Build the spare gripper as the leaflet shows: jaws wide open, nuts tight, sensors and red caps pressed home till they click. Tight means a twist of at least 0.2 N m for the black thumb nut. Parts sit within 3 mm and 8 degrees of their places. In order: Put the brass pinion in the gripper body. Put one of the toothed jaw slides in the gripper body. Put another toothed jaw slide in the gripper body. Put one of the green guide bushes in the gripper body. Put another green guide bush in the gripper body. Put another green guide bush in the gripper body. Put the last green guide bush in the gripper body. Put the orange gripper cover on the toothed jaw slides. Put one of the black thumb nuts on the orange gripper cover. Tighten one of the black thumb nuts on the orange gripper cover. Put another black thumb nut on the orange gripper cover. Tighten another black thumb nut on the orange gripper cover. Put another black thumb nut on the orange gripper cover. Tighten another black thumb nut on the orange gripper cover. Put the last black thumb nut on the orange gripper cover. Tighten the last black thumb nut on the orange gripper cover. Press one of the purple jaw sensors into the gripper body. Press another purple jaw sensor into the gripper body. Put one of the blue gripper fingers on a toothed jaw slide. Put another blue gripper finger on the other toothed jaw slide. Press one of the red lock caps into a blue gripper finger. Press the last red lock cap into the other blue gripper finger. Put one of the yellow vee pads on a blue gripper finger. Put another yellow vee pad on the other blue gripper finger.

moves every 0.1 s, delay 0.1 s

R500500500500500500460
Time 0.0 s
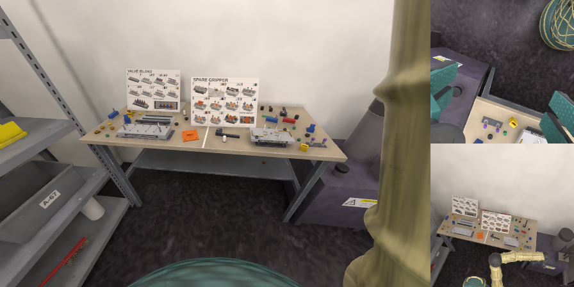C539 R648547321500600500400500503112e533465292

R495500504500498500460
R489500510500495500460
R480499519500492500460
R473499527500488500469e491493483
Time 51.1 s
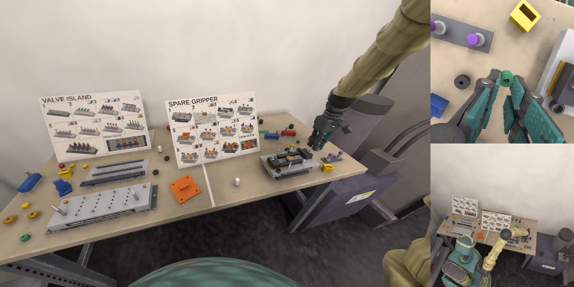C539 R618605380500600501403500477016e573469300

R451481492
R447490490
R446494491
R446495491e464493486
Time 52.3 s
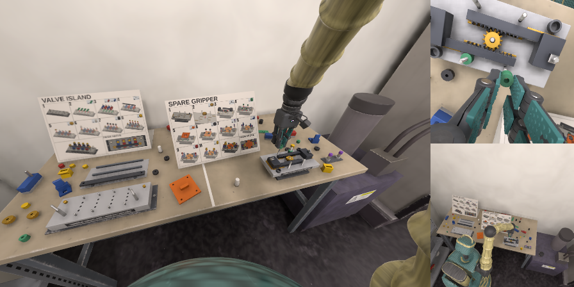C539 R570597372500600500403500477016e540461286

hold
R501505499
R501509499
R501512500
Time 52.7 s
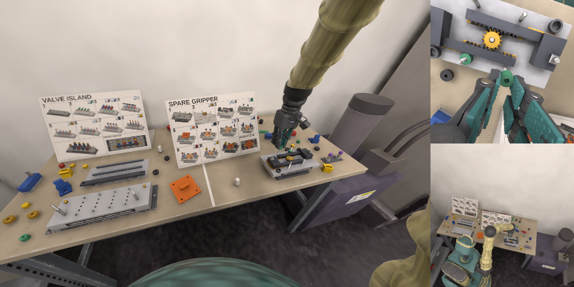C539 R570598372500600500403500477016e540461287

R500514500
R500516500
R500517499
R500514499
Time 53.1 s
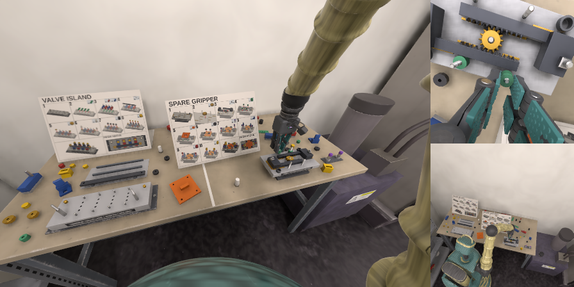C539 R571605372500600500403500477016e542463291

R500509500
hold
hold
R499500500500500500510
R499500500500500500508
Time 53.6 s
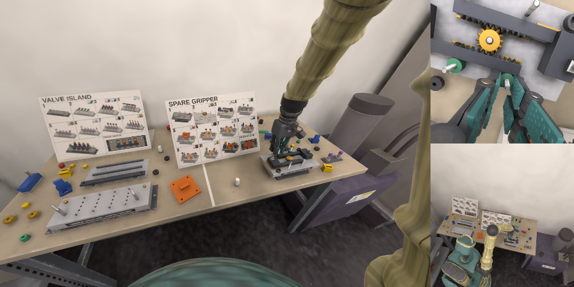C539 R571608372500600500403500477016e543464293

R500500500
hold
hold
hold
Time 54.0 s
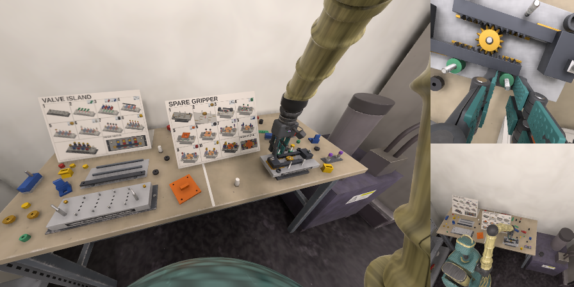C539 R571608372500600500403500477024e543464293

R499489500e494497494
R501478501500501500500
R506468504500505500500
R514466509500512500506
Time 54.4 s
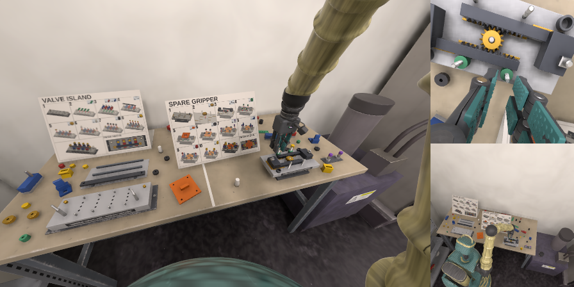C539 R571602373500600500402500479024e541463291

R526479518500523500500
R536495526500533500500
R541506531499537500500
R542509530500537500500e495526542
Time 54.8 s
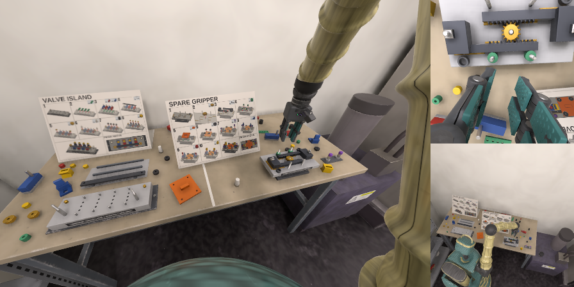C539 R584594381500600500402500518030e539465293

R542509529500537499500e497527541
R541509529500538499500e502529540
R542511529501538499500e505530539
R541511529501537499500e507531537
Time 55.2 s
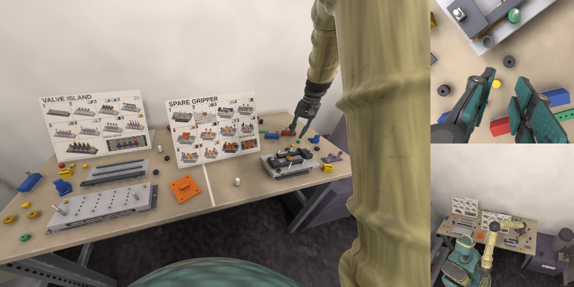C539 R603598394499600499427500569030e539476311

R538509527501534499500e509530534
R534508524500530499500e510528530
R526506517500523499500e508521522
R516504511501515500500e505513513
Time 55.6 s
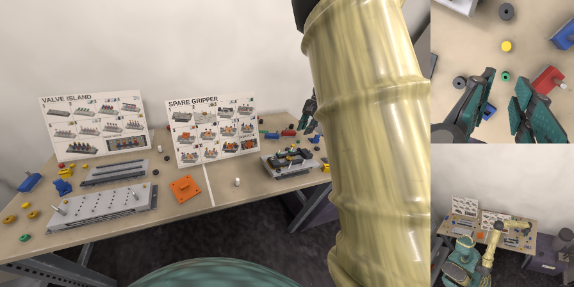C539 R619602405500600499468501595030e544490326

R507501504
R501500501501502499500
hold
hold
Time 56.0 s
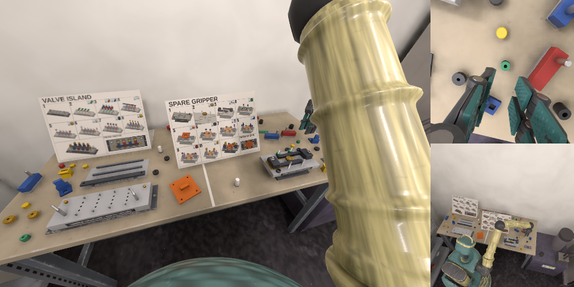C539 R622603407500600500478500598030e545493330

hold
R500508500
R500517500
R500526500
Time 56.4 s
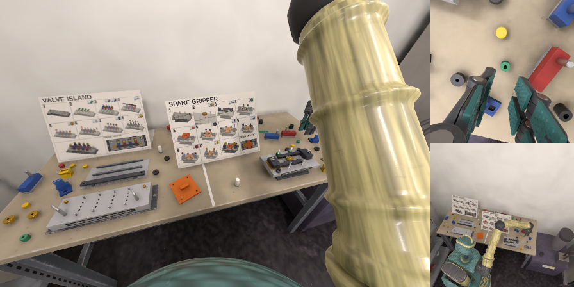C539 R622605407500600500478500597030e545494331

R500529500
R499526500
R500520500
R500515499
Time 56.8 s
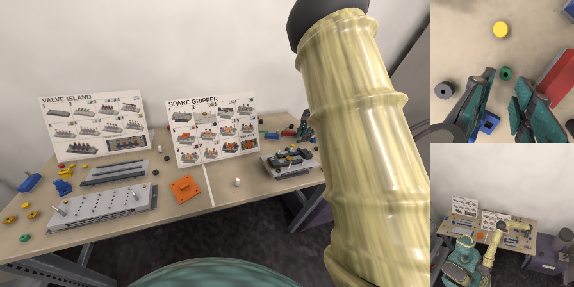C539 R622617407500600500478500597030e547498334

R499510499
R499504500
hold
R500499500500500500470
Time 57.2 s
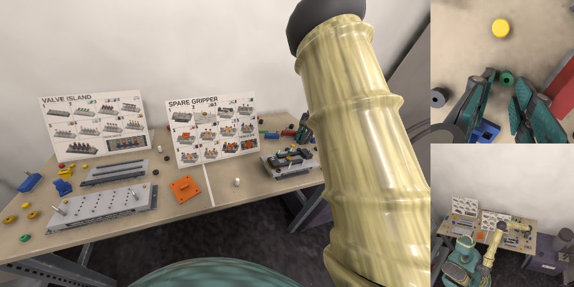C539 R622621407500600500478500597030e548500336

hold
hold
hold
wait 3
Re514492494
